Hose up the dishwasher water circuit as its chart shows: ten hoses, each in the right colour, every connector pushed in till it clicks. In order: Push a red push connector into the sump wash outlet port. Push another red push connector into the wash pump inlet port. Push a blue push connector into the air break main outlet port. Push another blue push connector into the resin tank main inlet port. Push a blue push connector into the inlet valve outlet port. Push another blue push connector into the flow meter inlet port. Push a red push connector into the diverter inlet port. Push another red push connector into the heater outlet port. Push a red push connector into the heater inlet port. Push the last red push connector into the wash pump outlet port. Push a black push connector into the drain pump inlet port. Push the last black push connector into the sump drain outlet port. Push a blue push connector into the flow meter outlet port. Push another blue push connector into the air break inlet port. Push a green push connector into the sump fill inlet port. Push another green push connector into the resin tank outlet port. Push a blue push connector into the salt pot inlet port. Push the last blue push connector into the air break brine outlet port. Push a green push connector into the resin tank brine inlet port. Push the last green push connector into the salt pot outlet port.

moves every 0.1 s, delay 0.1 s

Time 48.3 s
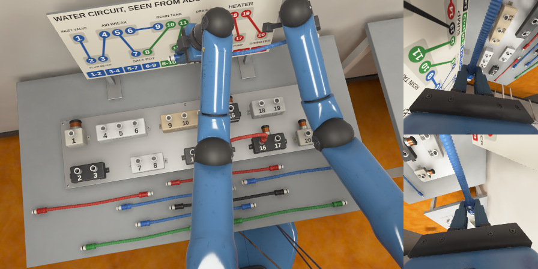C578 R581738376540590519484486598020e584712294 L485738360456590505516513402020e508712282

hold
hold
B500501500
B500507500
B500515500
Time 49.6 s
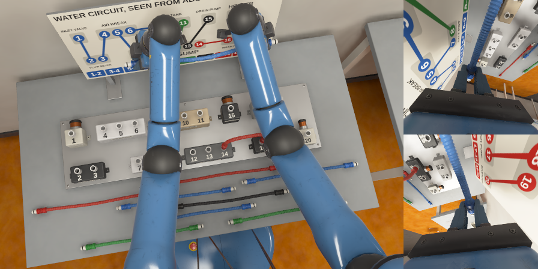C578 R546738371539590519484486598020e552712289 L451738355456590505516513402020e477712277

B500563500
B500563500
B500562501
B500560501
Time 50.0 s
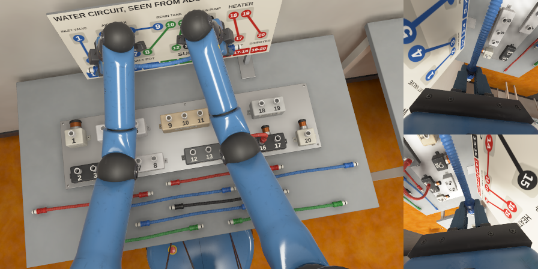C578 R518738366540590519484486598020e525712285 L423738351456590505516513402020e450713273

B500556500
B500551500
B500546500
B500539500
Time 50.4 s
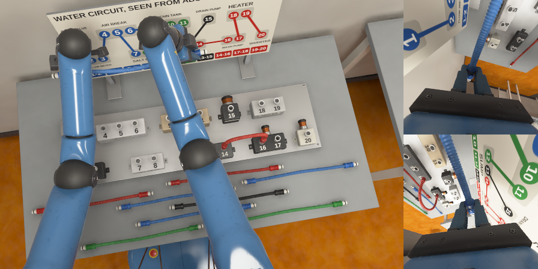C578 R494738363540590519484486598020e500712281 L399738347456590505516513402020e425713269

B500532500
B500524500
B500515500
B500507500
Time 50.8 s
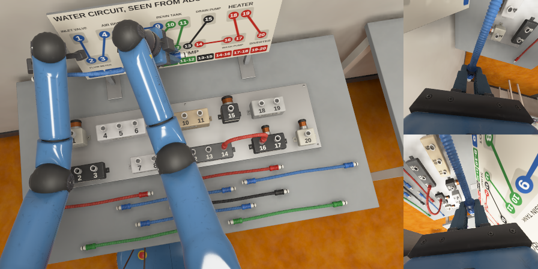C578 R481738361540590519484486598020e486712279 L386738345456590505516513402020e410713267

hold
hold
hold
hold
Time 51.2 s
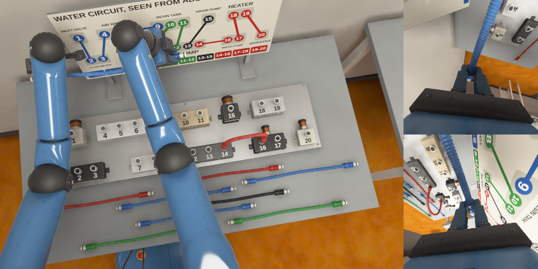C578 R482738361539590519484486598020e484712278 L386738345456590505516513402020e409713266

hold
R497507499501501504500 L502508500502500496500
R498516499502502508500 L508516500503499493500
R499524498503503511500 L512523500505499490500
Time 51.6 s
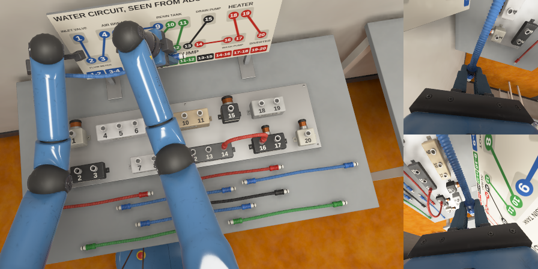C578 R480740360536591520486484598020e485713278 L386740345459591507517515403020e408713266

R499528497504504514500 L516527500506499487500
R498530496504504517500 L518530499506498485500
R496531495504504518500 L519531499507498483500
R494531494504505517500 L519531499507498483500
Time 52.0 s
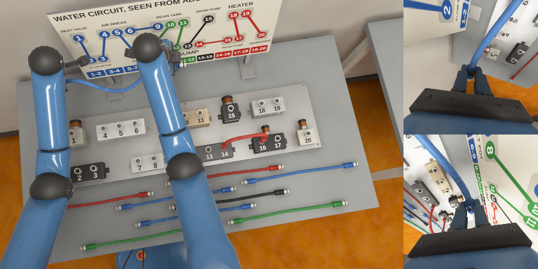C578 R480752359517596524496477597020e490722274 L394752345478597514523519404020e406720262

R494530493504505517500 L519530498507498483500
R494529493504505518500 L521529497507498483500
R495528492504505518500 L521528497507498483500
R495527491504505518500 L521526496507498484500
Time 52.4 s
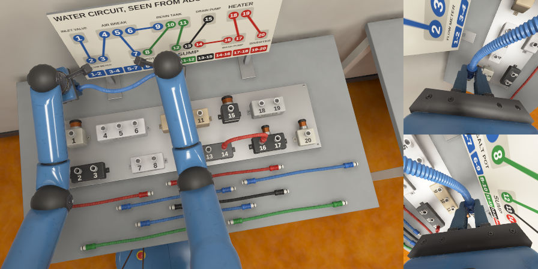C578 R477765356493595529510472595020e497732266 L402765344502597523531521407020e404729254

R495526491504505518500 L522525495507498484500
R495525490504505517500 L521525495506497483500
R495524489504505517500 L520524495506497483500
R495523489504506517500 L520524494507497483500
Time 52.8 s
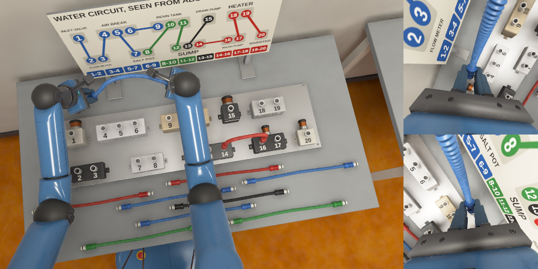C578 R475776352471589536525471592020e503742256 L412776342525591533540521411020e402738246

R495523488504506517500 L520523493507497483500
R496522487504506517500 L520522492506497484500
R496521487503506518500 L521521491506497484500
R496520487503506517500 L521521491506496484500
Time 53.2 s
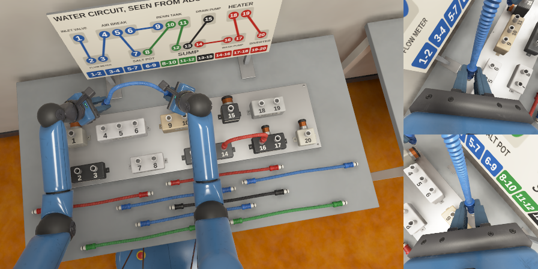C578 R473785347453576544541475587020e508750244 L421785339545579542549518415020e401745236

R495520486503507517500 L520520491506495484500
R495518486503508517500 L520518490506495484500
R495517486503508516500 L520516490506495484500
R496516486502508516500 L519515490505495485500
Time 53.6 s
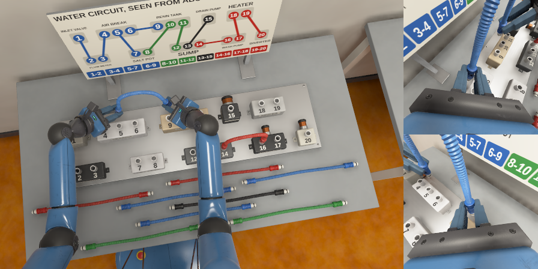C578 R471793341441560553556484581020e510755232 L430793335559562552559512420020e402750226

R497515486501509515500 L517515490504494486500
R498515488501509513500 L514515491503494487500
R499515490500507511500 L511514492502495490500
R500514494500505507500 L507514494501497493500
